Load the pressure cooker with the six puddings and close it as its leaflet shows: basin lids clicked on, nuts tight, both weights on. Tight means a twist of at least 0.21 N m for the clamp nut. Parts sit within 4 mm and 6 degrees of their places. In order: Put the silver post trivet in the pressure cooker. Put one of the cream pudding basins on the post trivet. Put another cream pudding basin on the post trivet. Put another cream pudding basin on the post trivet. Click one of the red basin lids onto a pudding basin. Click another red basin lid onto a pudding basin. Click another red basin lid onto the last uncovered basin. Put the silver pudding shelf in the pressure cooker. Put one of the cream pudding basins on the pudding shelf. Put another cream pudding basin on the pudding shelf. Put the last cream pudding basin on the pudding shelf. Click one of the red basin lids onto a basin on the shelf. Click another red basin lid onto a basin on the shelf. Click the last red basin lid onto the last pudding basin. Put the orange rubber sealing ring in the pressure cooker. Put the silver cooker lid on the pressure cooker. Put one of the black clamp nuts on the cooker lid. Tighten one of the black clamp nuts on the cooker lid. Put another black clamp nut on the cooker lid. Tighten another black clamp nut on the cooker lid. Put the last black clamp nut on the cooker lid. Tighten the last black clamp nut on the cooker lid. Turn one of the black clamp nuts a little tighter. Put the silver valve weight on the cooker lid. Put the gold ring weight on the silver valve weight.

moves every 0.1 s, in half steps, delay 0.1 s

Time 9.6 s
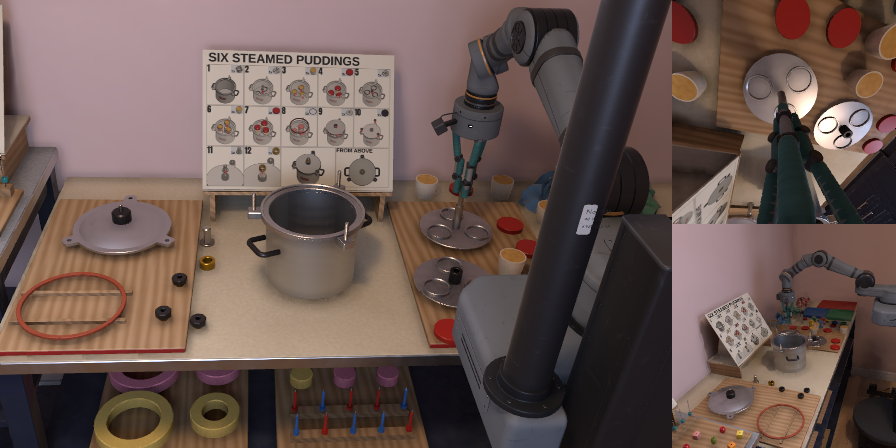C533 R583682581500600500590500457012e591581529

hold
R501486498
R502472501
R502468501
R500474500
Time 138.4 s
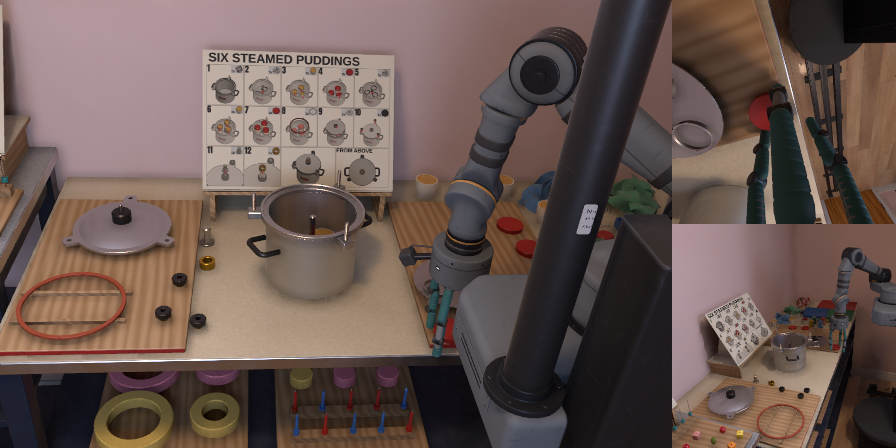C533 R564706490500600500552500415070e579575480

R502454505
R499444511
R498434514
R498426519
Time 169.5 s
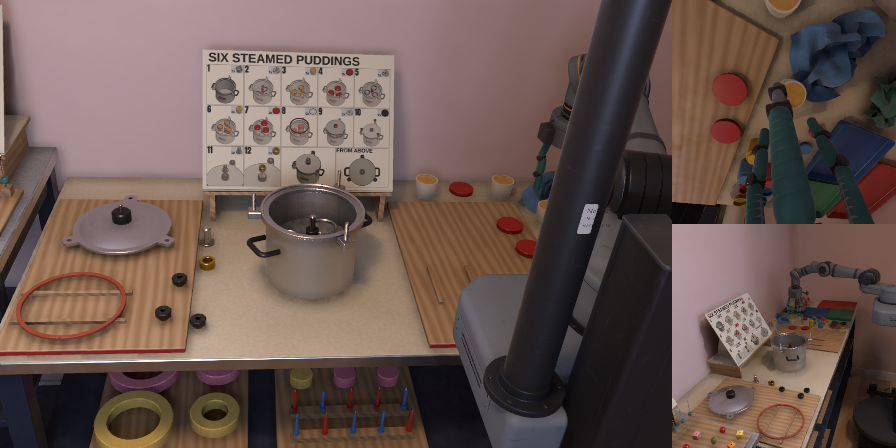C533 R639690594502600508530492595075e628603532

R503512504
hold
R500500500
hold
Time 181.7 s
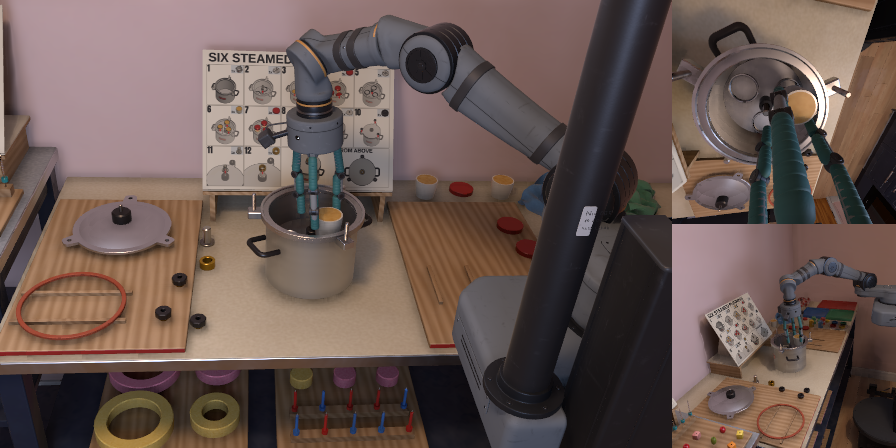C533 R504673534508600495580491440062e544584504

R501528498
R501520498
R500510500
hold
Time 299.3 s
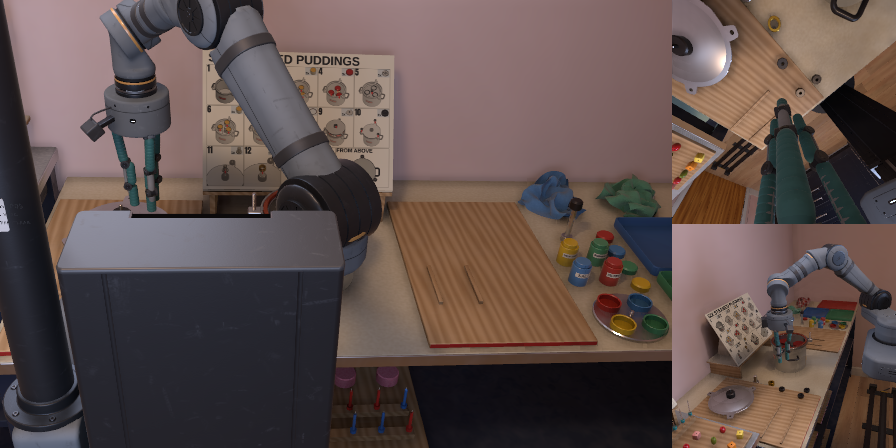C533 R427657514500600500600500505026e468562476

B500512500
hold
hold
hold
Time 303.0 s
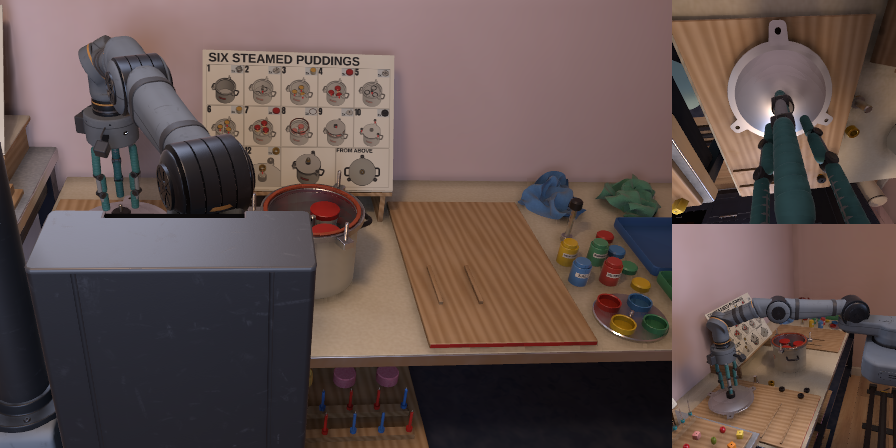C533 R402691567500600500571500570050e430606516

R499532502
R499528502
R500522500
R500512500
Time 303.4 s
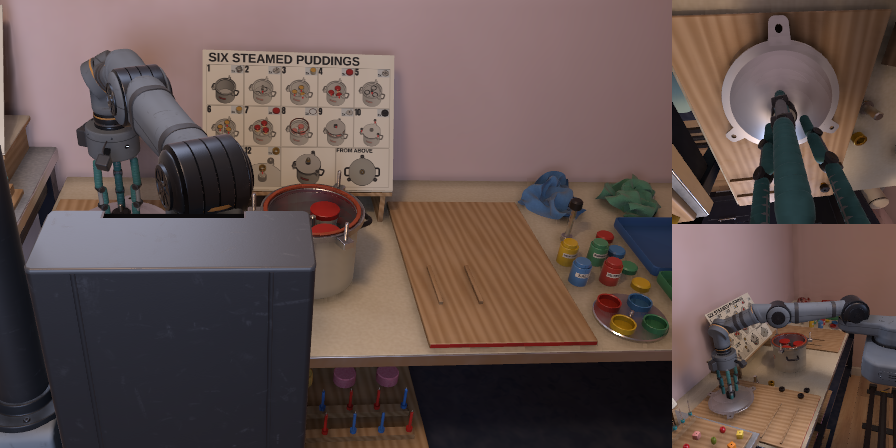C533 R402698567500600500571500570050e430611516

hold
hold
hold
R500500500500500500483
hold
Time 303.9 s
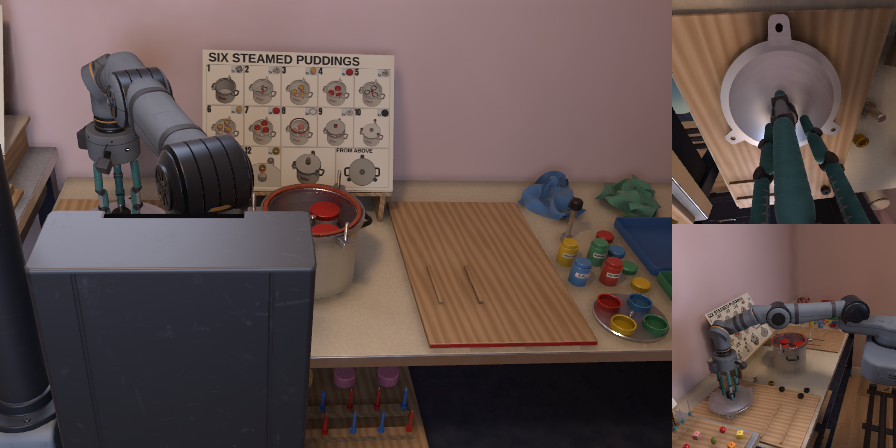C533 R402699567500600500571500570050e430612516

hold
hold
hold
hold
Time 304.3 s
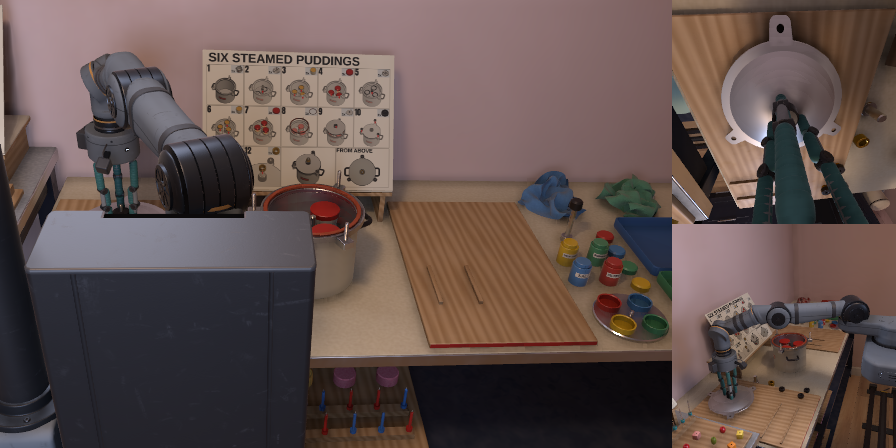C533 R402699567500600500571500570039e430612516

hold
R503500499500500500494
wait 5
R502490501
R502480501
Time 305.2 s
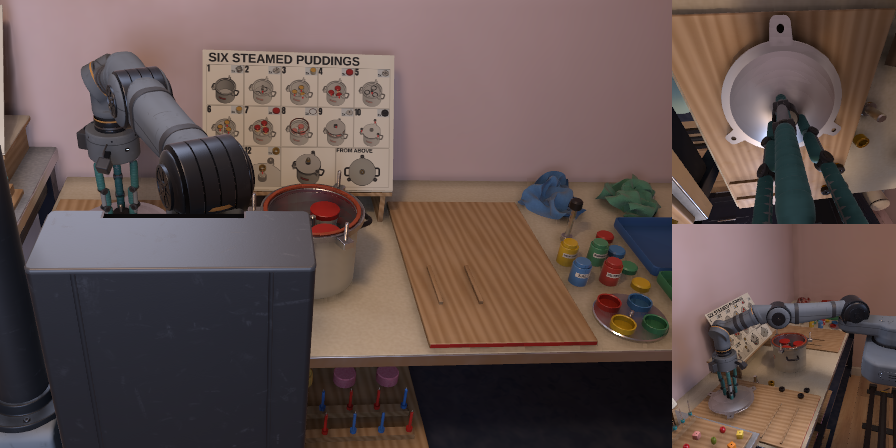C533 R402699567500600500571500570038e430611516

R497472501
R496468498
R498466499
R499470502
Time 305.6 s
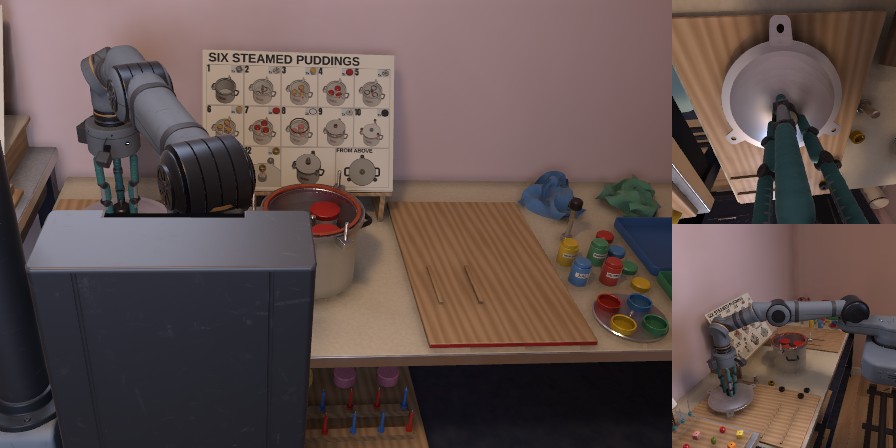C533 R402695567500600500571500570038e430609516

R501482503
R500490500
hold
hold
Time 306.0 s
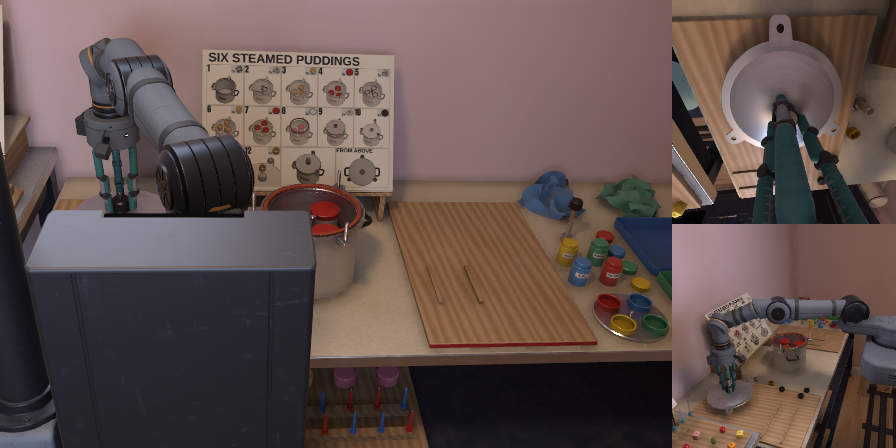C533 R402691567500600500571500570038e430606516

hold
hold
R501478498
R501458494
R503440490
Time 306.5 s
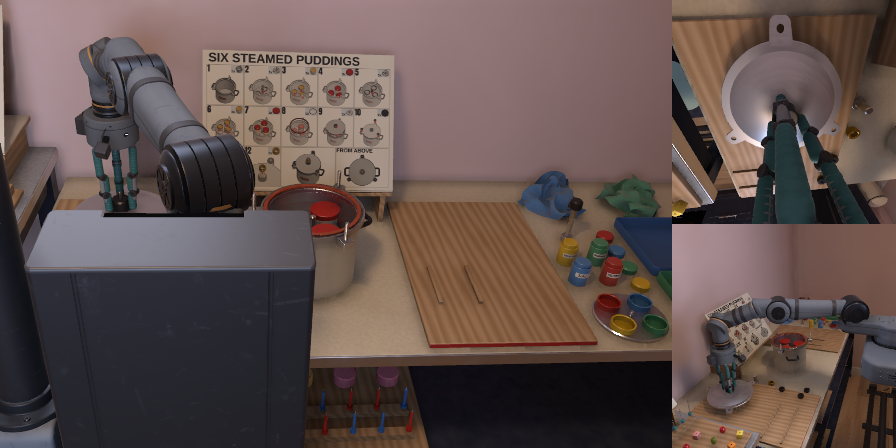C533 R402690567500600500571500570038e430605516

R504430487e514458489
R510426480500506500500
R515430474500512500500
R523436467499518502500
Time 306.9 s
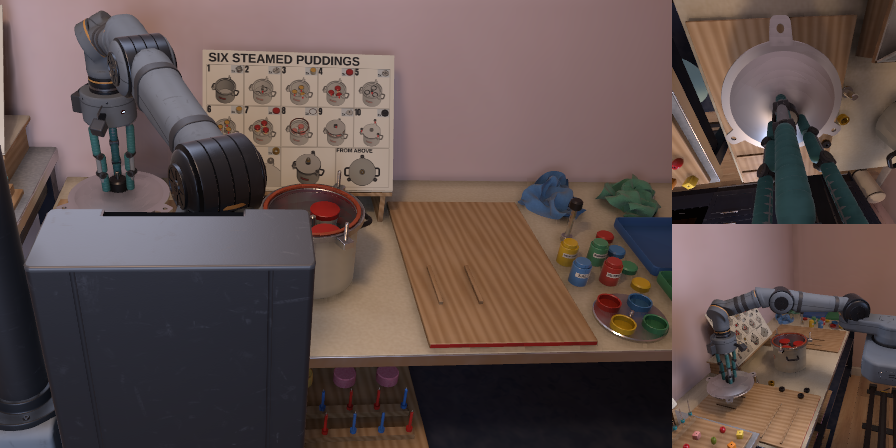C533 R403676564500600501572499569038e433595514

R529438463499524502500
R533440458497526501500
R532442456498528499500
R531444455498528499500
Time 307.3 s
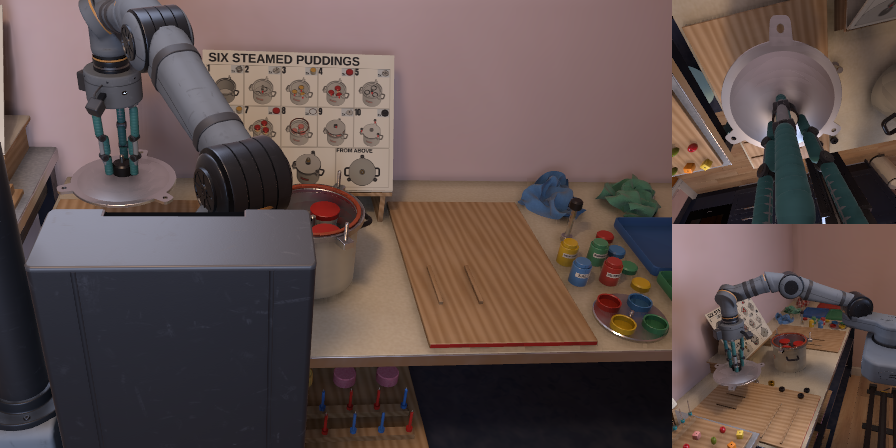C533 R409663557500600501583500556038e442583507

R532446456498526499500
R540454457497526501500
R547464458497524501500
R553474459498518499500
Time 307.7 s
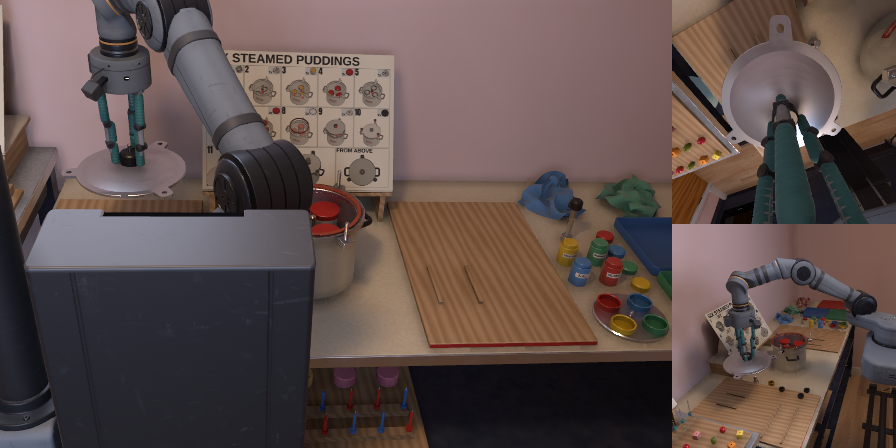C533 R416653547500600501593500537038e450572499

R554480462498514499500
R549486468500510500500
R542490473500508500500
R533492478498506499500
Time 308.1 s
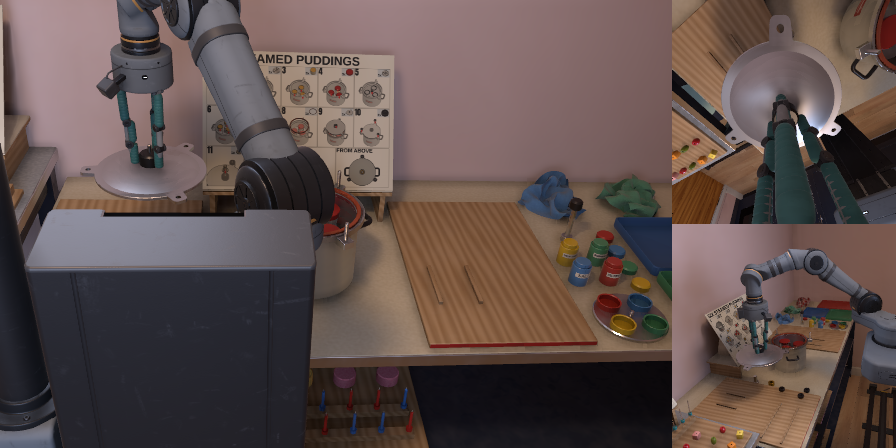C533 R427649539500600501596500526038e461564490

R522494486498504499500
R512496493498502499500
hold
hold
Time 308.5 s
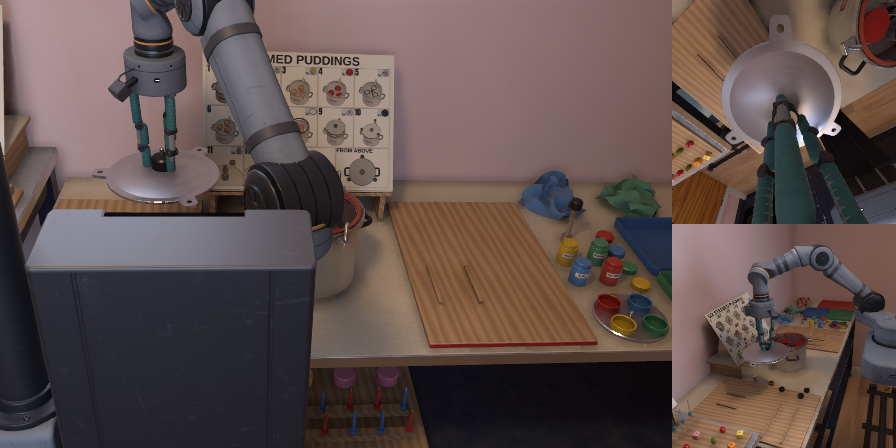C533 R433649536500600500597500523038e465562487

hold
B500497500
B500488500
B500476500
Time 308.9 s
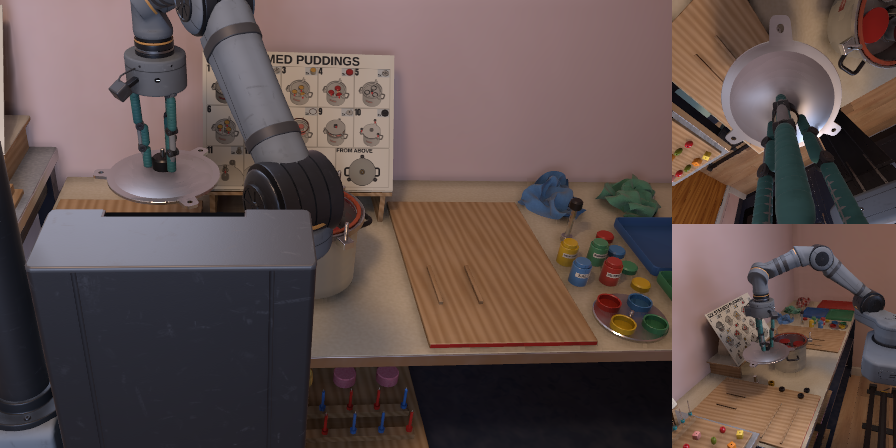C533 R433649536500600500597500523038e465562487

B500464500
B500454500
R504494500 B500446501
B499441501
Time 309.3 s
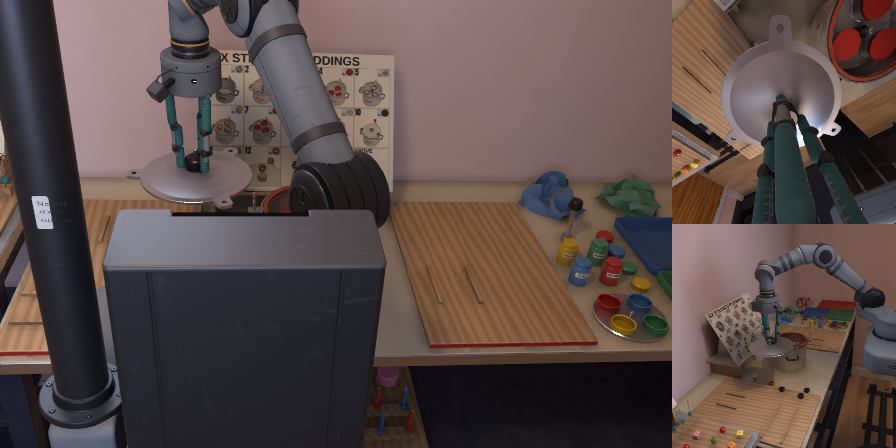C533 R451649537500600500597500523038e479562489

B499438500
B500437500
B500439500
B500444500
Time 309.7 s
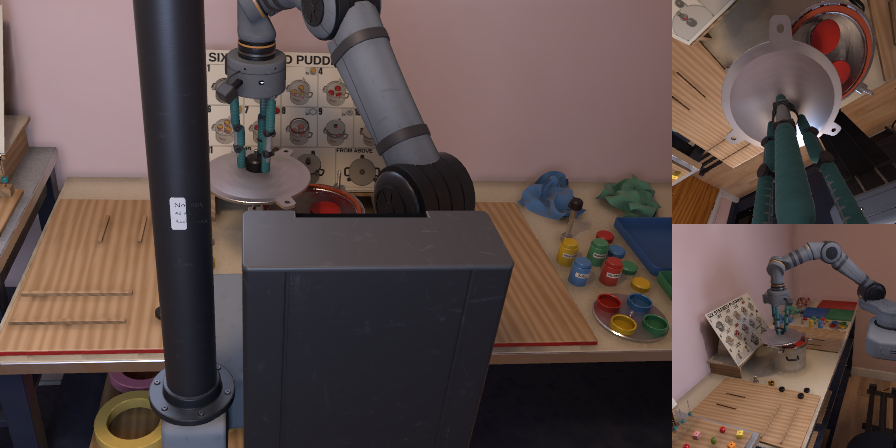C533 R478649540500600500597500523038e506562491

B499450501
B499459501
B500470500
B500482500
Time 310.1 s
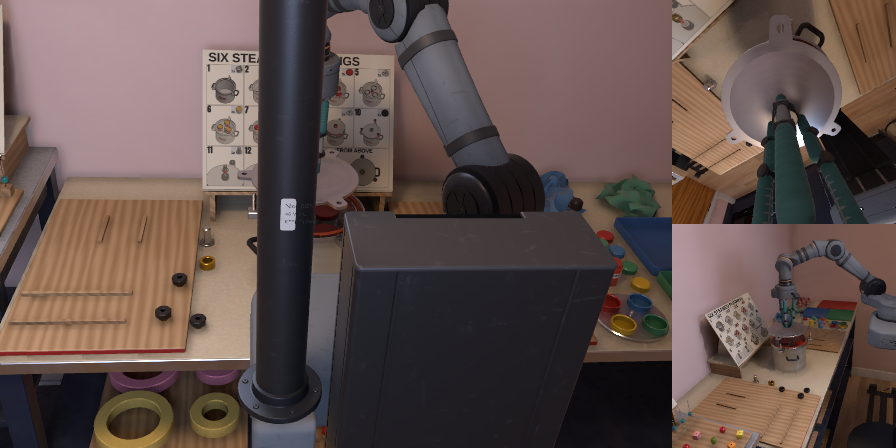C533 R499648541500600500597500523038e529562493

hold
hold
hold
hold
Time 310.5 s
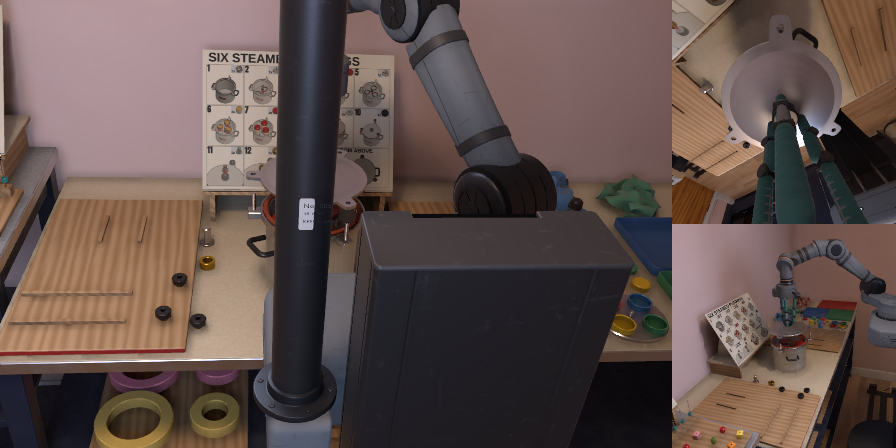C533 R501649541500600500597500523038e533562493

hold
hold
hold
R499496497
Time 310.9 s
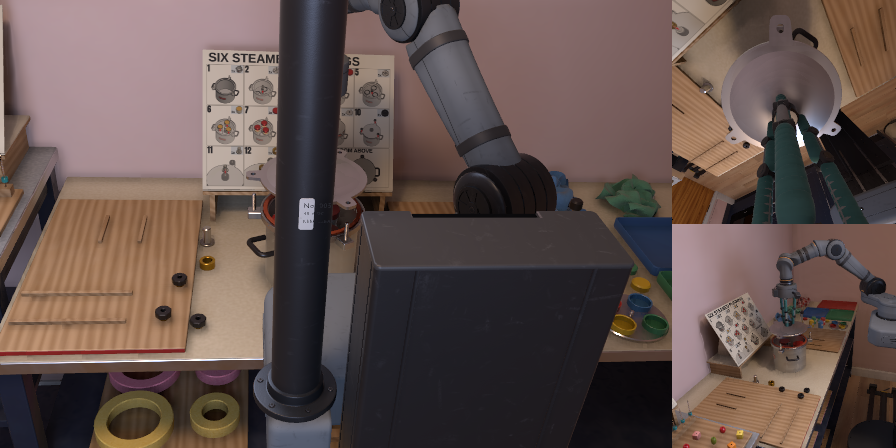C533 R501649541500600500597500523038e533562493

R502506496
R504516495500502500500
R504520497
R501520498
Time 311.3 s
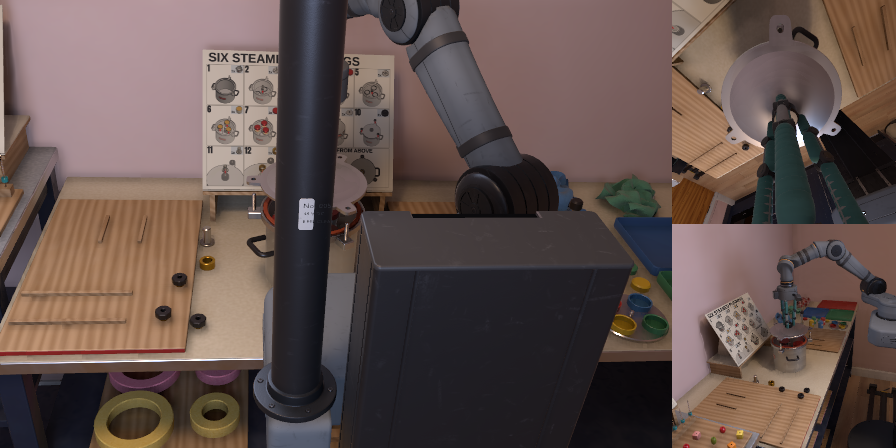C533 R502652541500600500597500522038e533563493

R499518497
R501514498
hold
hold
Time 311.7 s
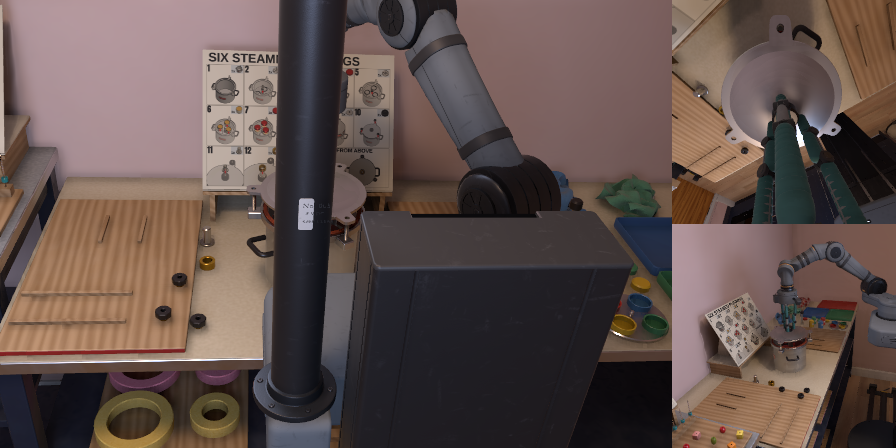C533 R502656541500600500597500523038e533565494

R501494498
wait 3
R500496500
R500498500
R500498500
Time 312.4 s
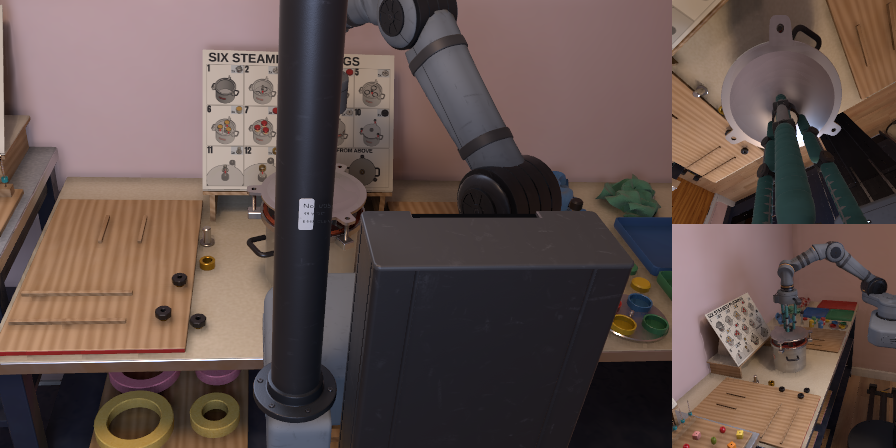C533 R502656541500600500597500523038e533565494

R500498500
R500500500
R501500498
R501500498
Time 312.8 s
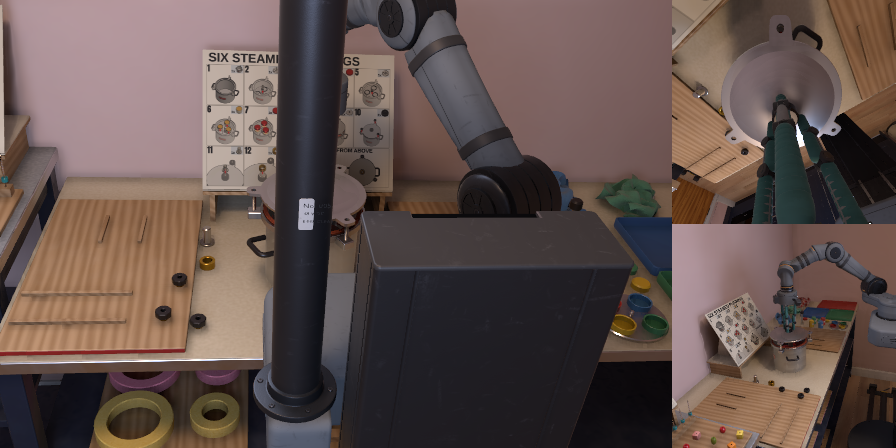C533 R502657541500600500597500523038e533565494

R501500498
R501500498
R501500498
R500500500
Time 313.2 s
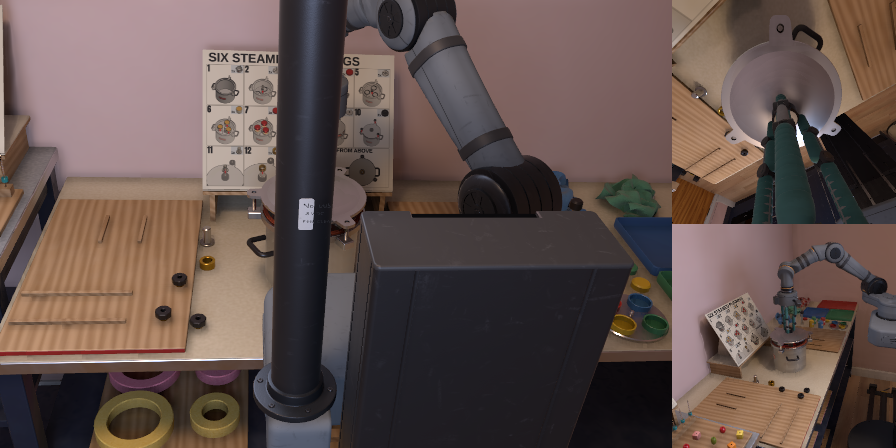C533 R502658541500600500597500522038e533566494

R500500500
R500502500
R500504500
R501504498
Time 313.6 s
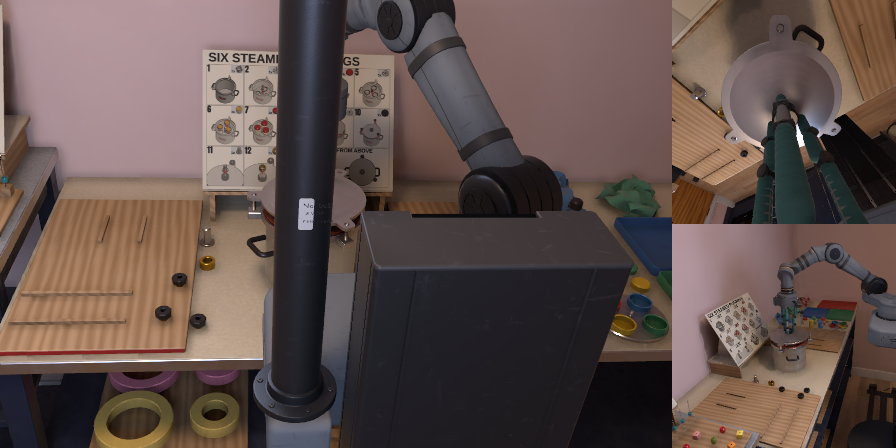C533 R502660541500600500597500522038e533566494

R501502498
R501504498
R498504499
R498504499
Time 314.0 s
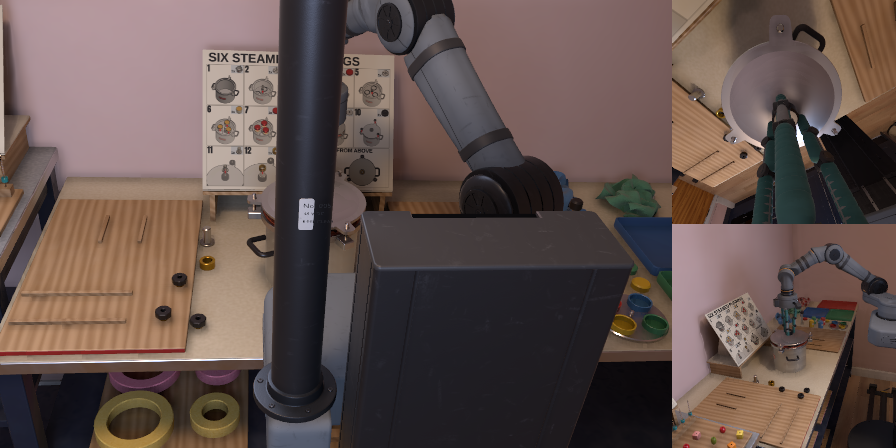C533 R502662541500600500597500522038e533567495

R500504500
R501504498
R501502498
R501500498
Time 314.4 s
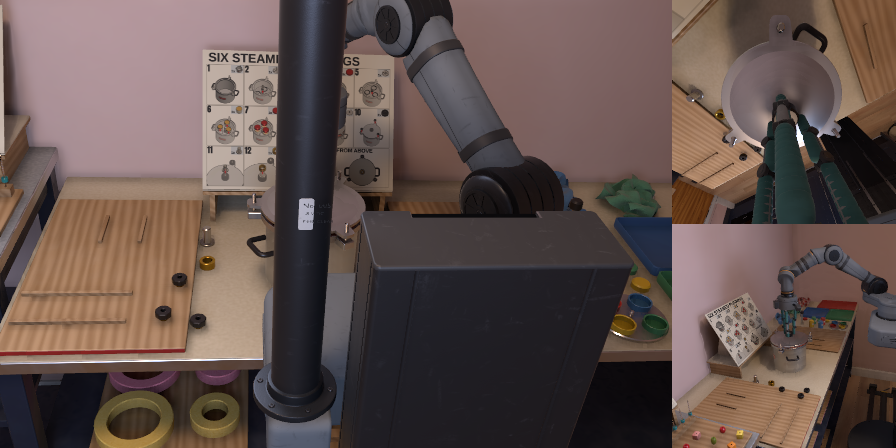C533 R502664541500600500597500523038e532568495

R501500498
R500500500
R500500500
R500500500
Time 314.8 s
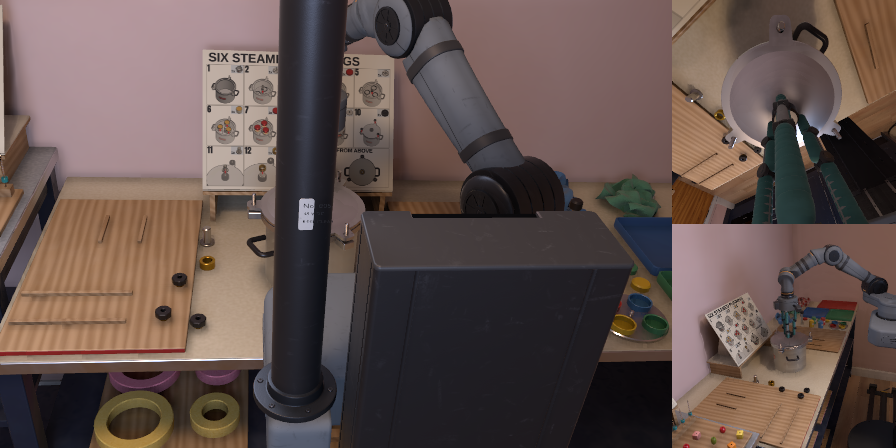C533 R502665541500600500597500523038e532569495

R500502500
R500496500
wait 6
R500498500
hold
hold
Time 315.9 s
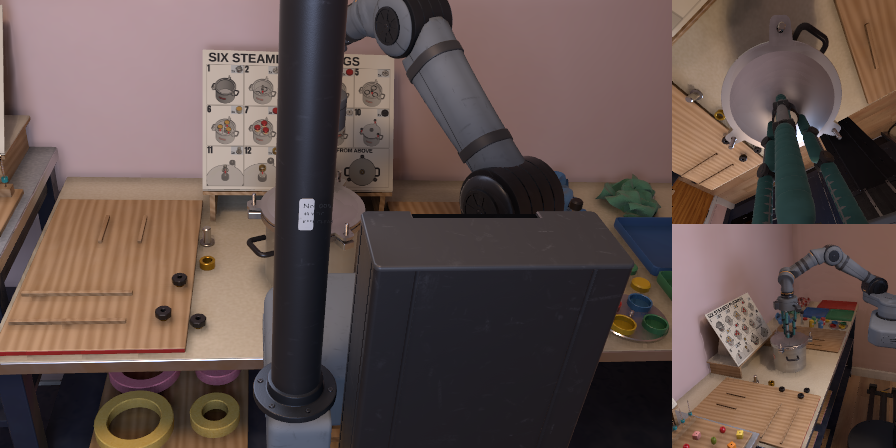C533 R502665541500600500597500522038e532569495

R500496500
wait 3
R500500500500500500514
R500500500500500500512
hold
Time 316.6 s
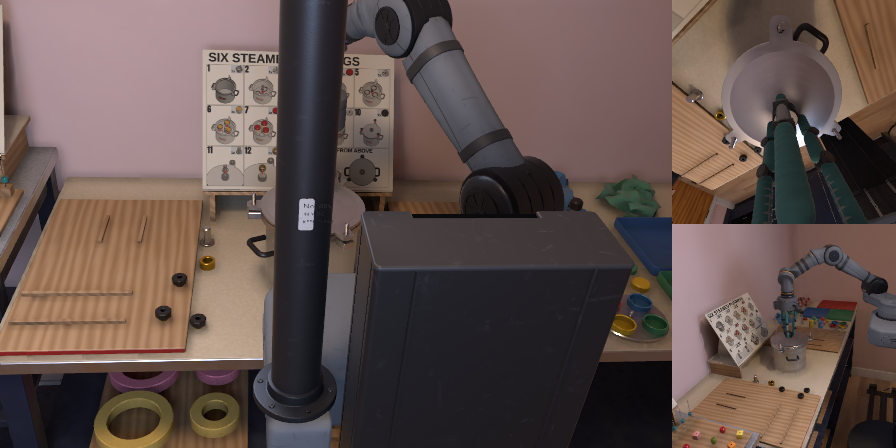C533 R502665541500600500597500522043e532569495

hold
hold
hold
R501490498
R501478498
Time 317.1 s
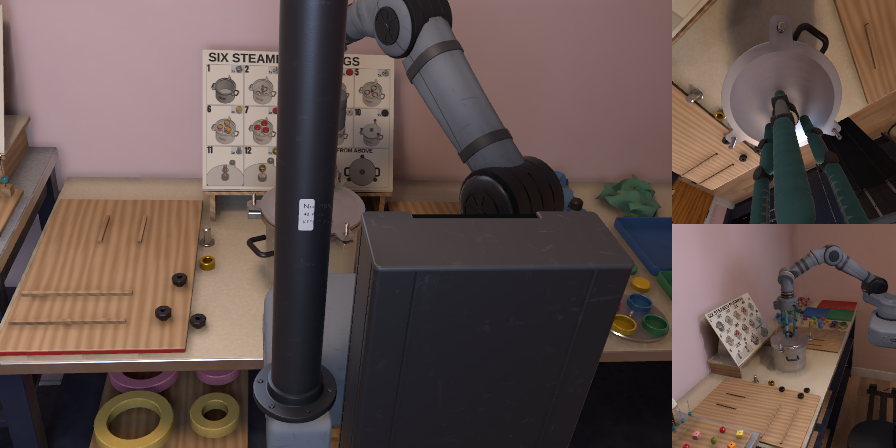C533 R502665541500600500597500522050e532569496

R501468498
R501462498
R500462500
R502466501
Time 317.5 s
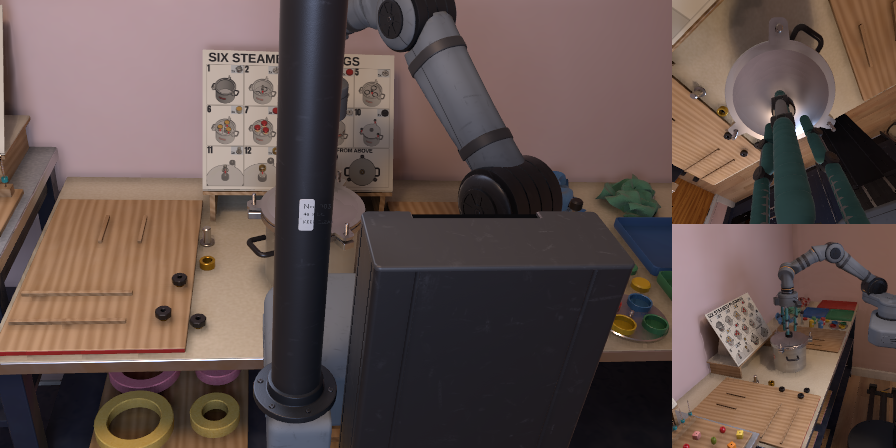C533 R502658541500600500597500523050e533565494

R500478500
hold
hold
hold
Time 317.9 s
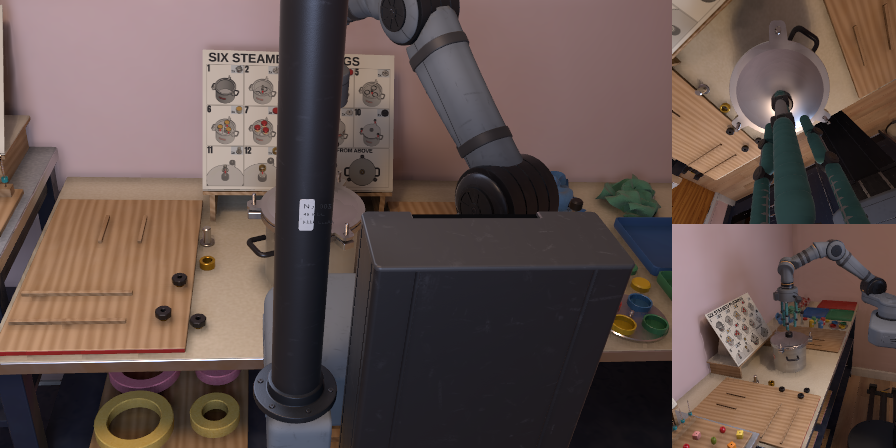C533 R502653540500600500597500523050e533563493

R482500496500496500503
R461500493500494500500
R440500487500490500496
R426502482500488500500
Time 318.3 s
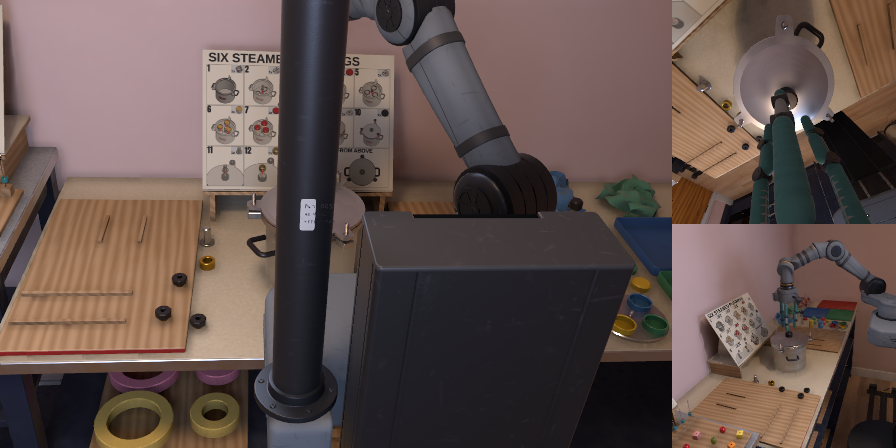C533 R498653540500600500597500525053e531564494

R419502479500486500500
R417500478500486500500
R417502478502484501505
R418510476502484501500e446522496
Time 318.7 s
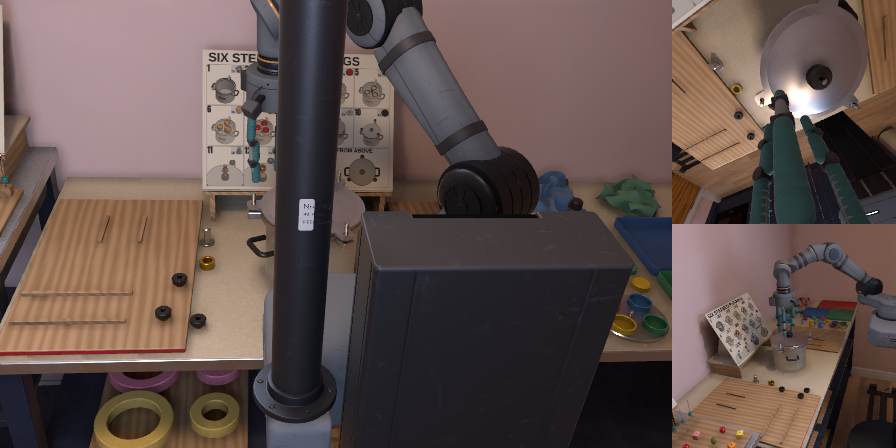C533 R481653536500600500594500535049e519565494

R419520474500486500500
R423530476499486502500
R426544478499488502500
R431554478502490501500
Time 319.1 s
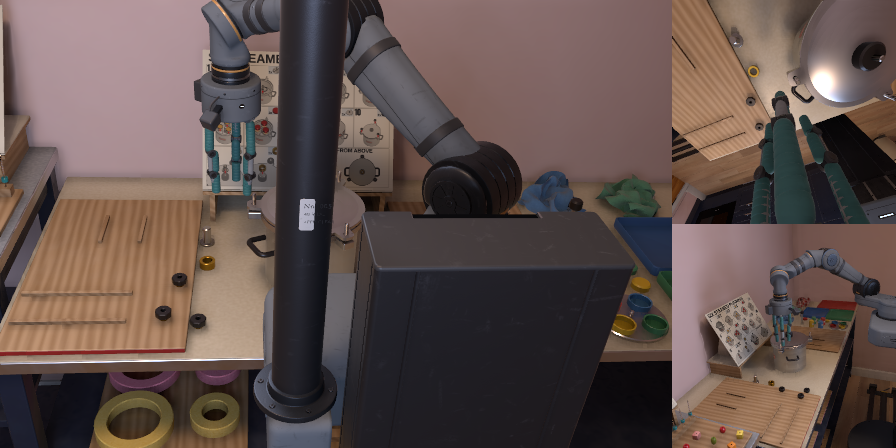C533 R463658530501600500589500545048e507571494

R437558479502490501500
R441560480501490503500
R445564480501490503500
R450566480501490503500
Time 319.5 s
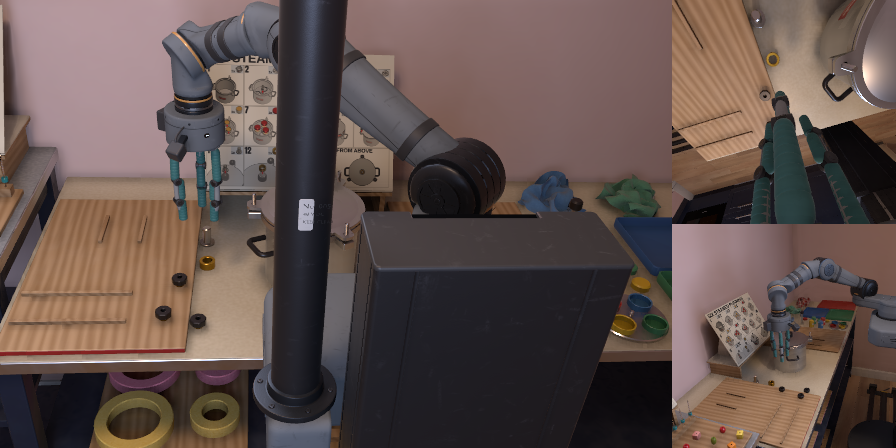C533 R448670526501600500585500552048e494580494

R460568485501492503500
R477568493
R491562500e492546503
R499552502
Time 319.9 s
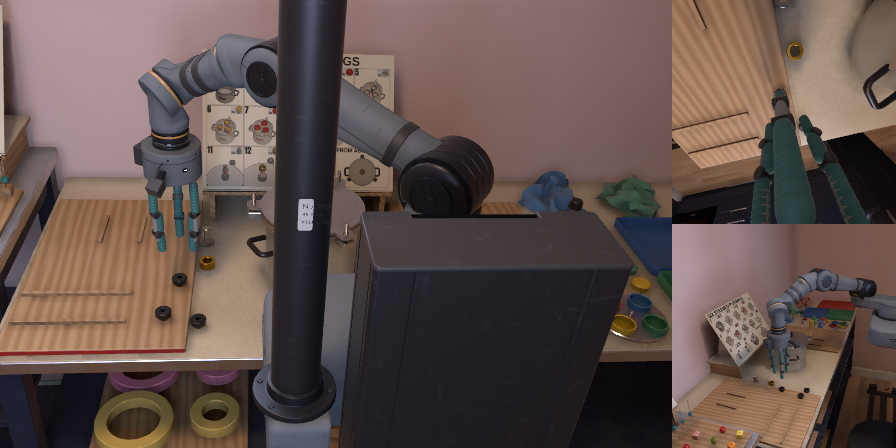C533 R440685523501600500582500557048e486590494

R502538501
R500526500
R500514500
R500504500
